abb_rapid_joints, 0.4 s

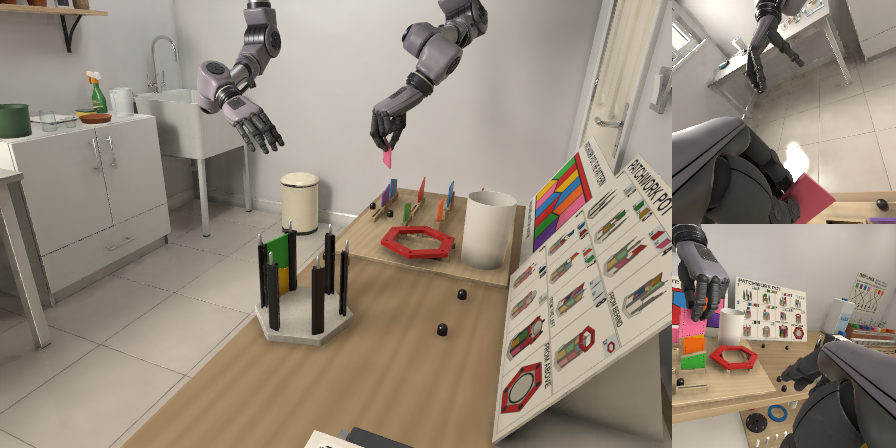R joints -7 -5 76 -124 63 111, 349 12 182, -16 43 -89, 63 73 24, 96, tips 15 -12 123, 26 105 124, 5 106 125, -16 106 122, -40 102 103. L joints -28 28 117 54 -62 -55, 276 288 197, 0 0 -100, -52 85 0, 0, tips 15 -39 124, 21 -53 125, 5 -53 125, -12 -42 56, -28 -40 51. Torso joints 732. Base. Camera 1261 577 426, -85 -36 -39, -40 92 2
T_ROB_R: MoveAbsJ [-6.8,-4.6,76.1,-123.7,63.4,110.8], vmax, fine, tool0;
T_ROB_R: g_MoveTo 96.0;
T_ROB_R: Set_thumb [15.1,-12.0,123.1];
T_ROB_R: Set_index [25.9,105.5,124.4];
T_ROB_R: Set_middle [5.0,106.2,125.3];
T_ROB_R: Set_ring [-16.1,106.2,121.7];
T_ROB_R: Set_little [-39.7,102.0,103.2];
T_ROB_L: MoveAbsJ [-28.1,27.9,116.8,54.0,-62.2,-55.0], vmax, fine, tool0;
T_ROB_L: g_MoveTo 0.0;
T_ROB_L: Set_thumb [15.0,-38.6,123.6];
T_ROB_L: Set_index [20.9,-52.6,125.0];
T_ROB_L: Set_middle [5.0,-52.6,124.6];
T_ROB_L: Set_ring [-11.7,-42.0,56.2];
T_ROB_L: Set_little [-27.6,-39.6,51.3];
Set_torso [732.0];
Set_base [0.0,0.0,0.0];

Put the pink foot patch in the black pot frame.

T_ROB_R: Set_thumb [15.0,-11.9,123.1];
T_ROB_R: Set_index [25.9,105.4,124.4];
T_ROB_R: Set_ring [-16.1,106.2,121.8];
T_ROB_L: MoveAbsJ [-23.9,16.9,118.0,40.4,-65.0,-44.5], vmax, fine, tool0;
T_ROB_L: g_MoveTo 0.2;
T_ROB_L: Set_thumb [16.9,-52.7,118.4];
T_ROB_L: Set_index [19.9,-43.8,121.3];
T_ROB_L: Set_middle [5.0,-46.0,121.5];
T_ROB_L: Set_ring [-11.5,-41.2,56.7];
T_ROB_L: Set_little [-27.3,-39.2,51.5];
Set_base [0.2,0.0,0.0];
